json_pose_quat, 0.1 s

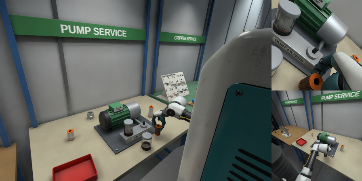R 425 -378 87, 0 0 -100, 100 1 0, 29, tips 15 22 124, 24 66 125, 6 66 125, -10 42 57, -22 41 51. Base. Camera 8 216 593, 69 -64 -35, -67 -74 4
{"arm": {"position": [0.425, -0.378, 0.087], "rotation": [0.002, -0.703, -0.711, -0.001], "gripper": 0.029, "thumb": [0.015, 0.022, 0.124], "index": [0.024, 0.066, 0.125], "middle": [0.006, 0.066, 0.125], "ring": [-0.010, 0.042, 0.057], "little": [-0.022, 0.041, 0.051]}, "base": [0.000, 0.000, 0.000]}

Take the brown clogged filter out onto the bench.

{"arm": {"position": [0.405, -0.384, 0.064], "rotation": [0.002, -0.718, -0.696, -0.002], "gripper": 0.015, "thumb": [0.017, 0.047, 0.117], "index": [0.022, 0.055, 0.122], "middle": [0.006, 0.054, 0.120], "ring": [-0.010, 0.043, 0.056], "little": [-0.021, 0.041, 0.051]}}
